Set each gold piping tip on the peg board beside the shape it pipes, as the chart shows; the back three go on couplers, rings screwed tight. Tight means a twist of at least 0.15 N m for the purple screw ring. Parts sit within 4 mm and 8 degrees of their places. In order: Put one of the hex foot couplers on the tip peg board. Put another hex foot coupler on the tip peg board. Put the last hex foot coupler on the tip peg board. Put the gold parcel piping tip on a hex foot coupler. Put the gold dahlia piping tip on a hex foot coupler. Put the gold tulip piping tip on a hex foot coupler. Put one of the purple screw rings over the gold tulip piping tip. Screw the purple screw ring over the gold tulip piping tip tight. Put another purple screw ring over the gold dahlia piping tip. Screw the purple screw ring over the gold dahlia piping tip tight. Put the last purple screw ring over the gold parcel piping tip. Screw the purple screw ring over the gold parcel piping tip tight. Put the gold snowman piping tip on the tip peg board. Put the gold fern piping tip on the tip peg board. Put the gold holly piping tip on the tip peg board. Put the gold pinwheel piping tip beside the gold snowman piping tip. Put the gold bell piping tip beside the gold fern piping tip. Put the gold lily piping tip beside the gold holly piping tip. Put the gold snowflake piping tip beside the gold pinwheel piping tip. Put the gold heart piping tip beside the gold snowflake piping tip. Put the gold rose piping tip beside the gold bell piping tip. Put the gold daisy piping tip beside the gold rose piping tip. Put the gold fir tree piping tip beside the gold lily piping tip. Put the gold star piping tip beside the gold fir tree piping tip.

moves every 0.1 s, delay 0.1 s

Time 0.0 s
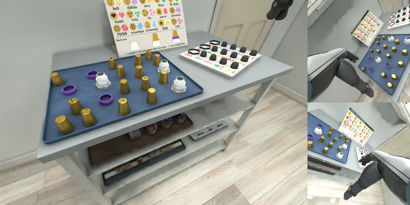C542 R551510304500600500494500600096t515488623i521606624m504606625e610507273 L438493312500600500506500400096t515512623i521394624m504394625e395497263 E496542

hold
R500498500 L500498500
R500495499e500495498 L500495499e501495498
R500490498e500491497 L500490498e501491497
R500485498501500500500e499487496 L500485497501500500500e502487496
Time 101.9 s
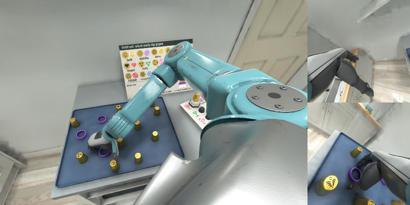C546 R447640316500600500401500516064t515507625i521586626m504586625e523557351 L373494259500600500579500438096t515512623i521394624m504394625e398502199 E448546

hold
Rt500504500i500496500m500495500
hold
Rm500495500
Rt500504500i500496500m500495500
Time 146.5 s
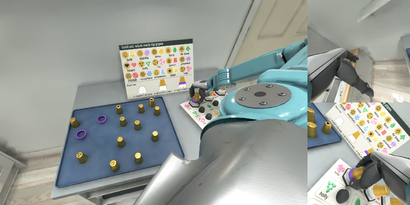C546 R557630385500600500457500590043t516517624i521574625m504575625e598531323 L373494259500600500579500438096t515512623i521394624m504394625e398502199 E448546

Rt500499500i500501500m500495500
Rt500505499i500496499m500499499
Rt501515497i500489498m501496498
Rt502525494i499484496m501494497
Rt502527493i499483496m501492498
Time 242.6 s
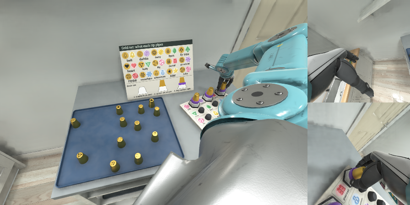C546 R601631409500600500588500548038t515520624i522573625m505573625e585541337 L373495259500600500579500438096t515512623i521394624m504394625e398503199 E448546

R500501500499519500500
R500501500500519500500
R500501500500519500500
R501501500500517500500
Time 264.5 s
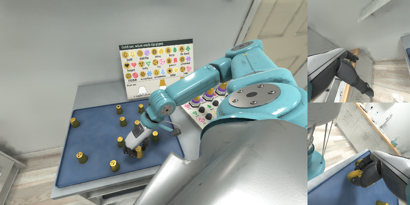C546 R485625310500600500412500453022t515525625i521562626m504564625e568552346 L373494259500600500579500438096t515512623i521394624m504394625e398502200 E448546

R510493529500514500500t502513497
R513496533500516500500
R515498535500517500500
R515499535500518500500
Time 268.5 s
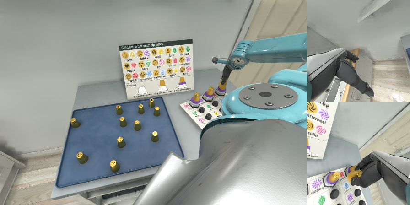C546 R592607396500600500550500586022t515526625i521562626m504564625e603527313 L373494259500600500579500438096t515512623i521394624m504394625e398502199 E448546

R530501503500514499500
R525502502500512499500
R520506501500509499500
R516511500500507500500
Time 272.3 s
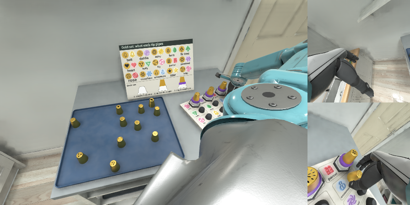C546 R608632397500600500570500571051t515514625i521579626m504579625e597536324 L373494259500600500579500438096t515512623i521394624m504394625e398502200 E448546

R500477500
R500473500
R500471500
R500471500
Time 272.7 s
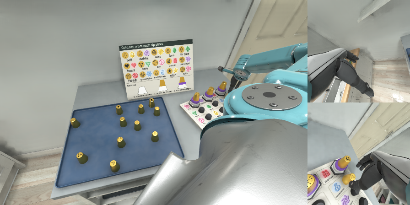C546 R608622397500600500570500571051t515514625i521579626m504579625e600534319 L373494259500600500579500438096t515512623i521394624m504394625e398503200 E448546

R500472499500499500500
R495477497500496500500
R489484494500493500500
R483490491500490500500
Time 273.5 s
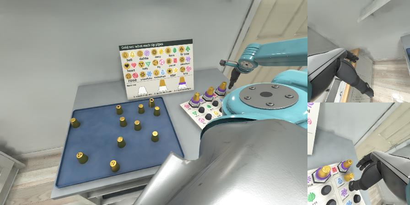C546 R596609390501600500548500588051t515514625i521579626m504579625e606526307 L373494259500600500579500438096t515512623i521394624m504394625e398502200 E448546

R472504484500482501500
R473503483500482500500
R473503483500482500500
R473504483500482501500
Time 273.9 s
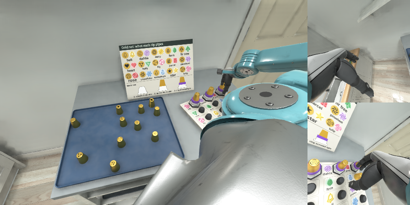C546 R586610383501600500526500596051t515514625i521579626m504579625e607524304 L373494259500600500579500438096t515512623i521394624m504394625e398502200 E448546

R473505484499482501500
R474505484499482500500
R474505483500482500500
R473505483500482501500
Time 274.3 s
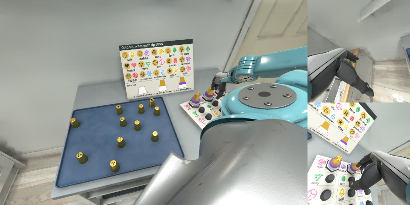C546 R574612376501600500500500600051t515514625i521579626m504579625e607523301 L373494259500600500579500438096t515512623i521394624m504394625e398502200 E448546

R472505483500482501500
R472506484499482500500
R472506484499483500500
R472507484500483500500
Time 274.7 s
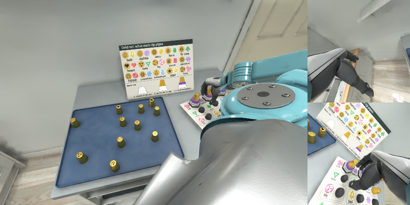C546 R561615368501600500471501596051t515514625i521579626m504579625e606522302 L373494259500600500579500438096t515512623i521394624m504394625e398502200 E448546

R473507484500482500500
R473506484500482501500
R472506484500482501500
R472506483500482500500
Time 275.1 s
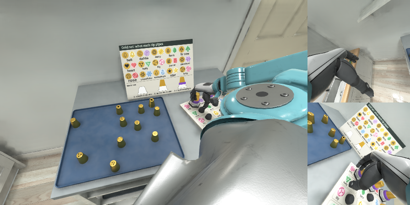C546 R549617362500600500447500585051t515514625i521579626m504579625e605523306 L373494259500600500579500438096t515512623i521394624m504394625e398502200 E448546

R473506483499482500500
R473505484499482500500
R473506484500482500500
R473506483500482500500
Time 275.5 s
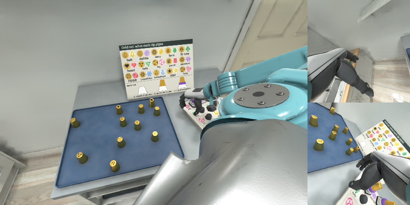C546 R539620355501600500428501570051t515514625i521579626m504579625e603523311 L373494259500600500579500438096t515512623i521394624m504394625e398502200 E448546

R473505483500482501500
R473505484500482500500
R473505485500482500500
R473505484499482500500
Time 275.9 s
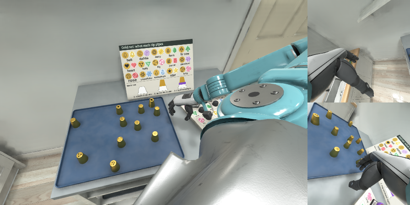C546 R527622348501600500412500548051t515514625i521579626m504579625e599524319 L373494259500600500579500438096t515512623i521394624m504394625e398502200 E448546

R473505484499483500500
R473504483500483500500
R472504483500482501500
R473503484500482501500e483510519
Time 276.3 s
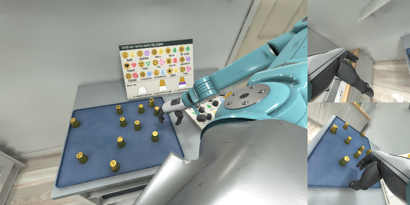C546 R516624341501600500403500524051t515514625i521579626m504579625e592526329 L373494259500600500579500438096t515512623i521394624m504394625e398502200 E448546

R474503485500484500500
R478503487500486500500
R483505489500488500500
R486506492500490500500
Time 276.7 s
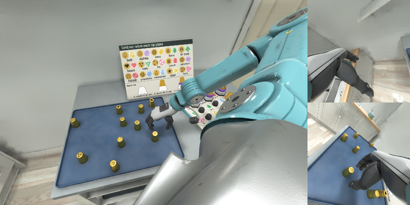C546 R504626335500600500400500499051t515514625i521579626m504579625e584532337 L373494259500600500579500438096t515512623i521394624m504394625e398502200 E448546

R487508493500492500500
R492514496500495500500
R497519498500497500500
R499518500
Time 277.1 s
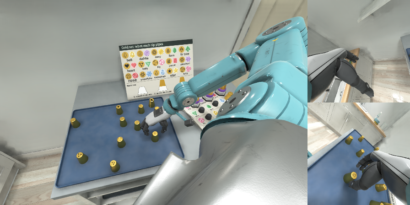C546 R501630333500600500400500491051t515514625i521579626m504579625e582537339 L373494259500600500579500438096t515512623i521394624m504394625e398502200 E448546

R500514500
R501512500
R501510500
hold
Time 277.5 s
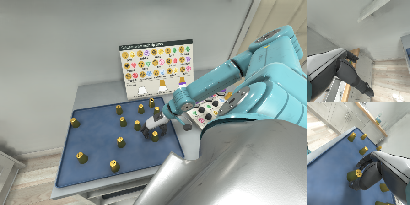C546 R501636333500600500400500490051t515514625i521579626m504579625e580542340 L373494259500600500579500438096t515512623i521394624m504394625e398502200 E448546

hold
R500500500
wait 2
Rt500507500i500495500m500495500
hold
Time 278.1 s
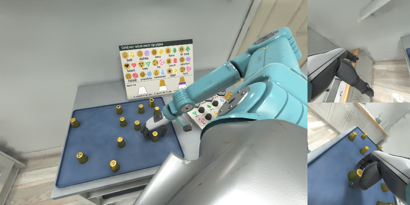C546 R501637332500600500400500490050t515514625i521579626m504579625e580543340 L373494259500600500579500438096t515512623i521394624m504394625e398502200 E448546

Rt500507500i500495500m500495500
Rt500505500i500494500m500495500
Rt500505500i500494500m500495500
Rt500504500i500494500m500495500
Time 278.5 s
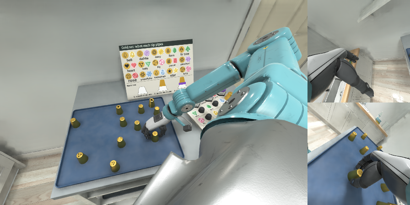C546 R501637332500600500400500490034t515522625i521571626m504571626e580543340 L373494259500600500579500438096t515512623i521394624m504394625e398502200 E448546

Rt500505500i500494500m500495500
Rt500505500i500494500m500495500
Rt500505500i500494500m500494500
Rt500500499i500499500m500494500
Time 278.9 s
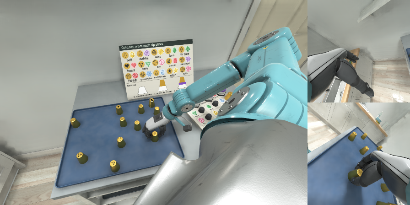C546 R501637332500600500400500490025t515526625i521566626m504566626e580543340 L373494259500600500579500438096t515512623i521394624m504394625e398502200 E448546

Rt500504499i500496499m500499499
Rt501510498i499494498m500499499
Rt501515496i499492497m500499498
Rt501515496i499492497m500497498
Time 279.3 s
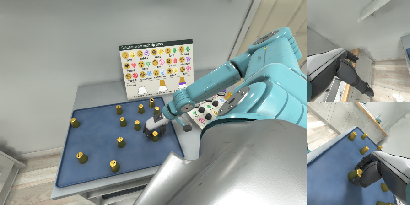C546 R501637333500600500400500490024t515526625i521565626m504565625e580543340 L373494259500600500579500438096t515512623i521394624m504394625e398502200 E448546

Ri500491498m500496499
R500499500t501513497i500490498
R500495500m501495499
R501489500
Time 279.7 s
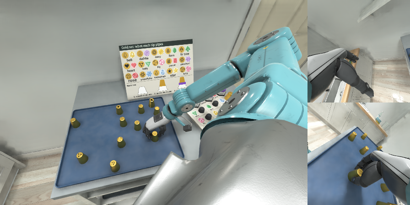C546 R501637332500600500400500490023t515527624i522565626m504566626e580543340 L373494259500600500579500438096t515512623i521394624m504394625e398502200 E448546

R502484501500502500500
R504482503500504500500
R508486504500507500500
R512491506500510500500
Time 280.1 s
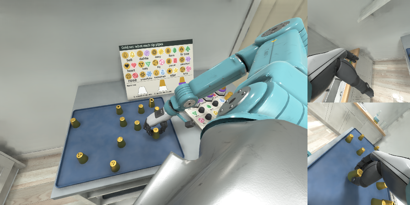C546 R502630333500600500400500494023t515527624i522565626m504566626e582538339 L373494259500600500579500438096t515512623i521394624m504394625e398502200 E448546

R516495510500513500500
R519496512500516500500
R520497513500517500500
R521497514500518500500
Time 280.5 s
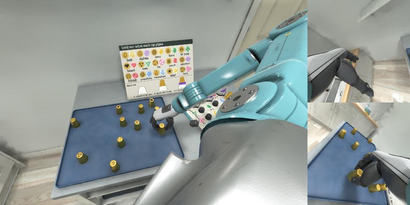C546 R509628338500600500401500515023t515527624i522565626m504566626e586532336 L373494259500600500579500438096t515512623i521394624m504394625e398502200 E448546

R521498514500518500500t503513497
R521499513500519500500
R521499513500519500500
R521498513500518500500
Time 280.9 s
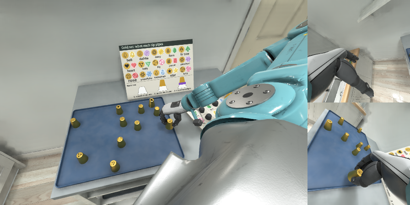C546 R518627343500600500409500541023t516527624i522565626m504565626e592529329 L373494259500600500579500438096t515512623i521394624m504394625e398502200 E448546

R522498513500518500500
R522498513500518500500
R522498513500518500500e512501483
R523498513500518500500
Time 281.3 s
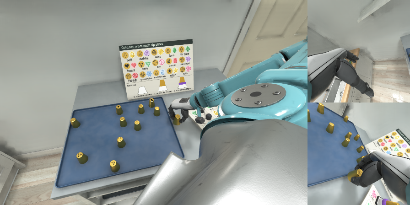C546 R528626349500600500423500563023t516527624i522565626m504565626e597528322 L373494259500600500579500438096t515512623i521394624m504394625e398502200 E448546

R523498514500518500500
R522498514500518499500
R522499513500518499500
R523499512501518500500
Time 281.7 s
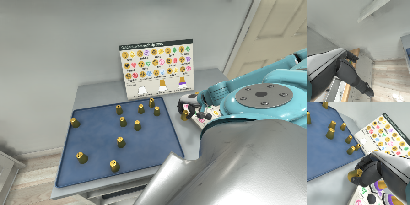C546 R537625355500600500442501582023t516527624i522565626m504565626e601528316 L373494259500600500579500438096t515512623i521394624m504394625e398502200 E448546

R522498513501518500500
R522498514500518500500
R522498514500518500500
R522498514500518500500
